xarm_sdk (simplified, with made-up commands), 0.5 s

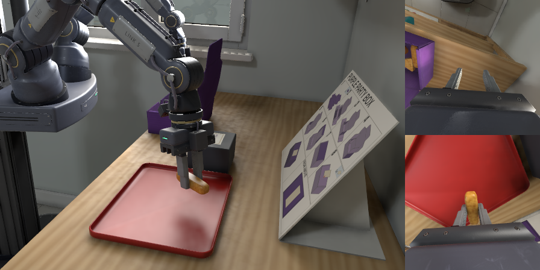R 528 -559 62, 11 -14 -98, 78 63 0, 26. L 498 218 110, 17 -1 -99, 1 100 0, 50. Base. Camera 509 -1215 437, 5 92 -38, 100 -4 5
right.set_servo_cartesian([528.5, -558.6, 62.5, -180.0, 10.2, 129.2])
right.set_gripper_position(199)
left.set_servo_cartesian([498.2, 218.5, 109.6, -179.8, 9.9, 179.4])
left.set_gripper_position(387)
base.move(0.0, 0.0, 0.0)

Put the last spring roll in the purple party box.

right.set_servo_cartesian([522.7, -528.2, 87.4, -180.1, 10.2, 131.5])
right.set_gripper_position(186)
left.set_servo_cartesian([498.6, 218.0, 109.5, -179.7, 9.9, 179.5])
